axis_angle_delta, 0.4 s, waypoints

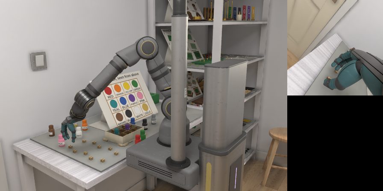R 398 292 98, 0 0 -100, 100 1 0, 34, tips 13 16 105, 18 62 105, 3 63 105. Base. Camera -536 922 559, 62 -75 -25, -77 -63 -2

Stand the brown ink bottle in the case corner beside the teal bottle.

position: 13.3 -4.0 1.2; gripper: 3.5; thumb: -0.1 0.0 0.0; index: 0.0 0.0 0.0; middle: 0.0 0.0 0.0
